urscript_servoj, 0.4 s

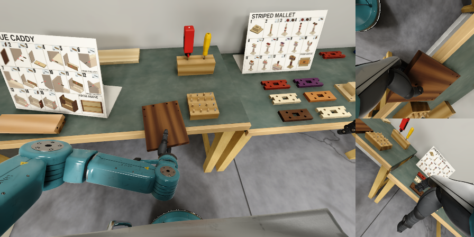R joints -31 36 66 129 71 -86 -11, 271 -506 954, 0 0 -100, 100 0 0, 96, tips 15 -12 123, 21 106 124, 4 106 125. L joints 57 13 -108 105 -9 -89 -76, 438 14 812, 100 -10 0, 0 0 100, 26, tips 14 -28 124, 21 -70 125, 4 -70 126. Torso joints 298. Base. Head -5 55. Camera 144 -6 1342, 57 -5 -82, -9 -100 0
servoj([-0.5349, 0.6347, 1.1523, 2.2562, 1.2445, -1.5011, -0.1966]) # right
rq_move(0) # right
set_thumb([0.015, -0.012, 0.123]) # right
set_index([0.021, 0.106, 0.124]) # right
set_middle([0.004, 0.106, 0.125]) # right
servoj([0.9893, 0.2350, -1.8915, 1.8400, -0.1624, -1.5594, -1.3228]) # left
rq_move(185) # left
set_thumb([0.014, -0.028, 0.124]) # left
set_index([0.021, -0.070, 0.125]) # left
set_middle([0.004, -0.070, 0.126]) # left
set_torso([0.298])
set_base([0.000, 0.000, 0.0000])
set_head([-0.0857, 0.9593])

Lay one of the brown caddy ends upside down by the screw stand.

rq_move(116) # left
set_thumb([0.015, -0.013, 0.124]) # left
set_index([0.021, -0.081, 0.125]) # left
set_middle([0.004, -0.081, 0.126]) # left
set_head([-0.0841, 0.9589])
